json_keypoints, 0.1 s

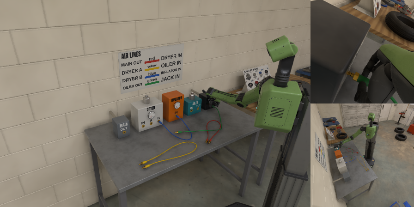R 439 -636 33, 17 -11 -98, -59 -81 -1, 2, tips 18 34 106, 19 58 108, 7 45 63, -10 44 56. Base. Camera 228 1229 986, 34 -83 -45, -92 -38 0
{"arm": {"points": [419.0, -623.3, 150.6, 445.8, -627.0, 33.2, 432.6, -645.0, 32.9], "thumb": [17.6, 34.1, 105.5], "index": [18.5, 58.1, 107.8], "middle": [6.7, 45.0, 62.9], "ring": [-10.1, 43.7, 55.7]}, "base": [0.0, 0.0, 0.000]}

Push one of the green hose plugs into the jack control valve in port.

{"arm": {"points": [422.6, -626.6, 151.2, 450.2, -631.0, 34.1, 438.4, -647.1, 33.6], "thumb": [19.2, 43.6, 100.6], "index": [20.7, 47.2, 101.9], "middle": [6.7, 45.0, 63.1], "ring": [-10.1, 43.3, 55.7]}}
